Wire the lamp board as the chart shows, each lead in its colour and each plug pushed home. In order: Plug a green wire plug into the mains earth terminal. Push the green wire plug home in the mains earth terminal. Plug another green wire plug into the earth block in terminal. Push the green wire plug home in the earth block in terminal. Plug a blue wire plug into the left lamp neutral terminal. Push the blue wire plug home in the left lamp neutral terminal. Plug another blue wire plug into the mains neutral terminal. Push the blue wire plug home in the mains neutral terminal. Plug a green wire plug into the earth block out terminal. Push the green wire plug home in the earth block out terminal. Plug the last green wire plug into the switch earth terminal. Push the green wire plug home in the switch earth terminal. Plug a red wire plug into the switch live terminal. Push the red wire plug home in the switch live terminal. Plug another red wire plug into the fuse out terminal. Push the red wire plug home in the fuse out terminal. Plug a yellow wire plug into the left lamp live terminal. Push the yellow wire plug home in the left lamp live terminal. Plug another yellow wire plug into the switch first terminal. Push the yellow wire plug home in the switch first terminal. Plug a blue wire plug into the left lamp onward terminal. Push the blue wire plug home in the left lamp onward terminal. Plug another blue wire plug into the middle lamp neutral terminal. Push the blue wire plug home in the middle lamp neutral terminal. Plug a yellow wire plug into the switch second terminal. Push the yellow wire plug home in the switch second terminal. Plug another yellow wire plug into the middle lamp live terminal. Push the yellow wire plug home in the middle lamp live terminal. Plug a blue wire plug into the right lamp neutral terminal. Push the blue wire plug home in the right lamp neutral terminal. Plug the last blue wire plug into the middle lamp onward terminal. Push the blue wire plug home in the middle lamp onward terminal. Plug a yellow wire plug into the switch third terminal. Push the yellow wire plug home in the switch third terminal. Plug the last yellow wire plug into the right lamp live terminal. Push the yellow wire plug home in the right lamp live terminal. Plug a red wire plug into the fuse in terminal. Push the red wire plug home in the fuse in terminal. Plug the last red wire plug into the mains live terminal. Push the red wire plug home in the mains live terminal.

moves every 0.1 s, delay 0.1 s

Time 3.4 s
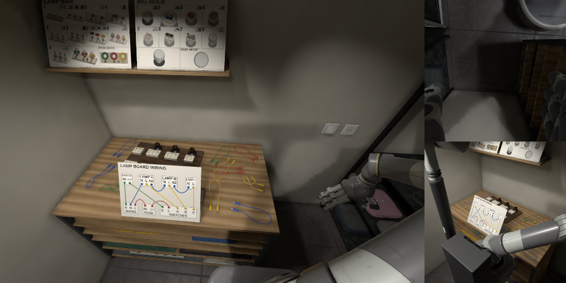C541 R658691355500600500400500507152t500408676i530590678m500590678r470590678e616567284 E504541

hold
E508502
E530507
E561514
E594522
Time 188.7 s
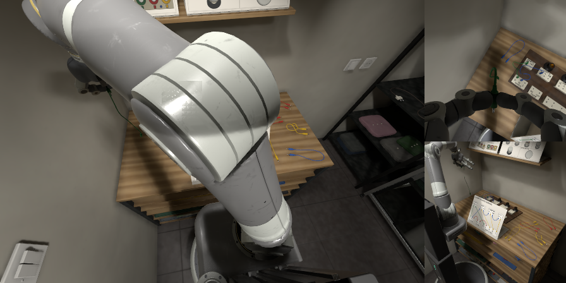C555 R410595372473588538581500558004t500484658i530624658m500512660r470624658e500529278 E491555

hold
hold
hold
hold
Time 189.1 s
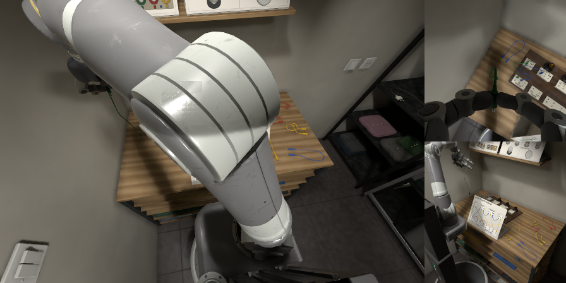C555 R410595372473588538581500558004t500484658i530624658m500512660r470624658e500529278 E491555

hold
hold
hold
hold
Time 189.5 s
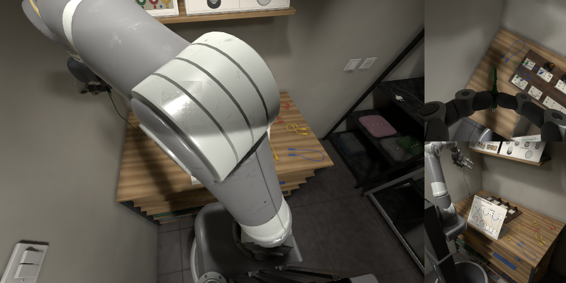C555 R410595372473588538581500558004t500484658i530624658m500512660r470624658e500529278 E491555

hold
hold
hold
hold
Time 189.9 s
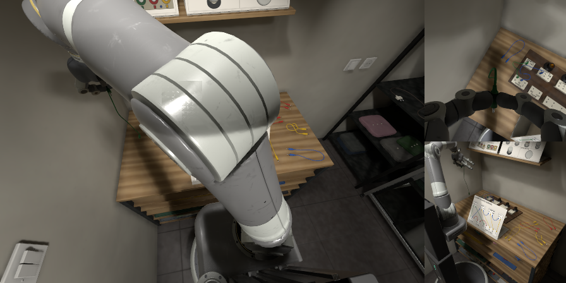C555 R410595372473588538581500558004t500484658i530624658m500512660r470624658e500529278 E491555

hold
hold
hold
hold
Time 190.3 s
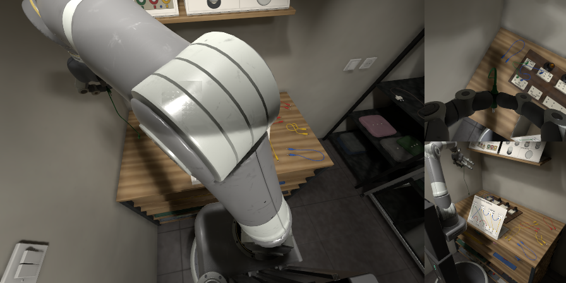C555 R410595372473588538581500558004t500484658i530624658m500512660r470624658e500529278 E491555

hold
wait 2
R501512502501498501500
R502525504501496501500
R503538507498491498500
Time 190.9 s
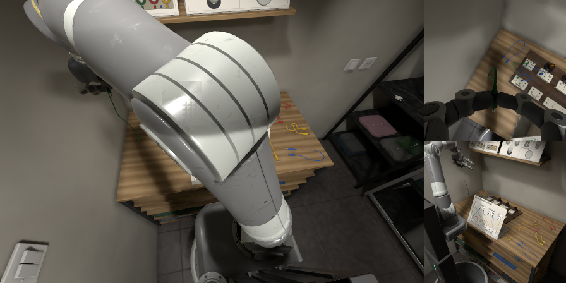C555 R410597372472588538581500559004t500484658i530624658m500512660r470624658e500529278 E491555

R504547509495487494500
R504552510493484494500
R504553510492481497500
R508551515492480500500e487514533
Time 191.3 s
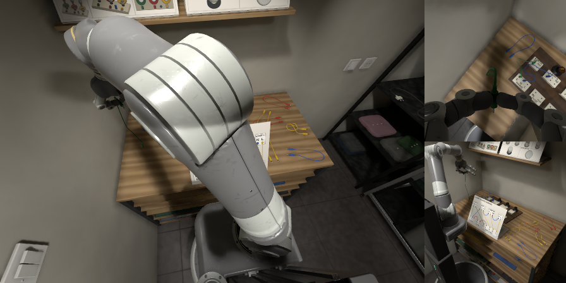C555 R411617375472592527568499573004t500484658i530624658m500512660r470624658e495533285 E491555

R511548522493480503500
R511544528494482507500
R513541532496483510500
R515538535498484513500
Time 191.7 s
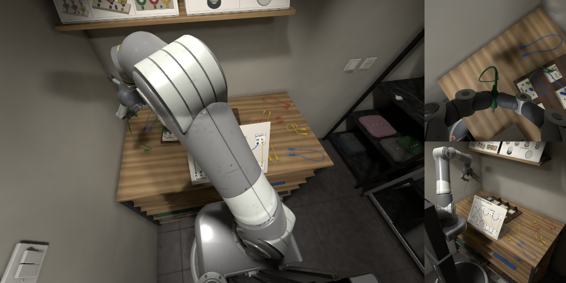C555 R415641386462592506541511591004t500484658i530624658m500512660r470624658e492542307 E491555

R516537537500486516500
R517537540503488518500
R517537542505489519500
R516537540507492519500
